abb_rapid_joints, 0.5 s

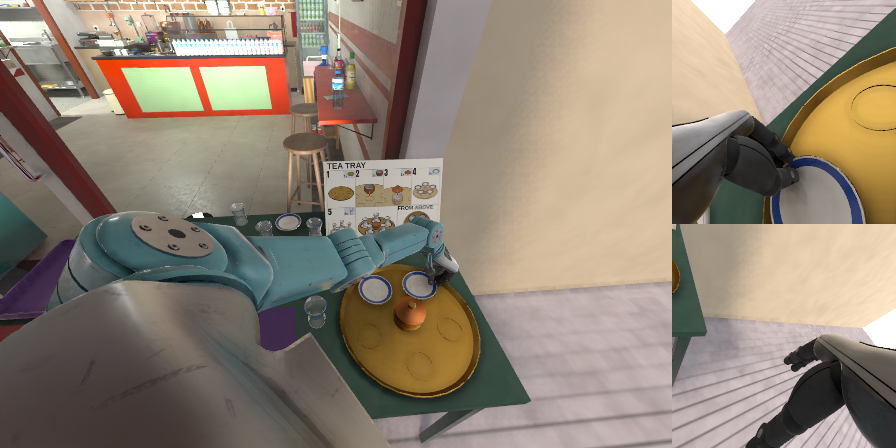R joints 3 31 -3 137 23 -95 24, 383 -277 211, 0 0 -100, 100 0 0, 96, tips 15 -12 123, 21 106 124, 4 106 125. L joints 49 11 -22 34 40 -54 -36, 595 231 32, -12 8 -99, -84 52 15, 1, tips 15 -39 124, 22 -56 127, 4 -55 126. Torso joints 429. Base. Head 52 42. Camera 84 66 673, 46 59 -67, 79 -62 0
T_ROB_R: MoveAbsJ [3.5,31.4,-2.8,137.0,23.0,-94.8,24.3], vmax, fine, tool0;
T_ROB_R: g_MoveTo 96.0;
T_ROB_R: Set_thumb [15.0,-11.9,123.1];
T_ROB_R: Set_index [21.2,105.6,124.3];
T_ROB_R: Set_middle [4.0,106.1,125.3];
T_ROB_L: MoveAbsJ [49.3,10.8,-22.1,34.4,40.1,-53.6,-35.5], vmax, fine, tool0;
T_ROB_L: g_MoveTo 1.4;
T_ROB_L: Set_thumb [14.8,-39.0,123.5];
T_ROB_L: Set_index [21.7,-55.9,126.7];
T_ROB_L: Set_middle [3.9,-55.1,125.9];
Set_torso [429.4];
Set_base [0.0,0.0,0.0];
Set_head [52.0,42.0];

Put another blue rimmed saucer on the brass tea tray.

T_ROB_R: MoveAbsJ [3.6,31.4,-2.9,136.9,23.0,-94.9,24.3], vmax, fine, tool0;
T_ROB_L: MoveAbsJ [50.6,9.8,-21.8,30.3,40.8,-51.4,-37.7], vmax, fine, tool0;
T_ROB_L: g_MoveTo 0.0;
T_ROB_L: Set_thumb [16.5,-43.8,122.6];
T_ROB_L: Set_index [20.7,-49.8,124.8];
T_ROB_L: Set_middle [4.3,-51.0,124.2];
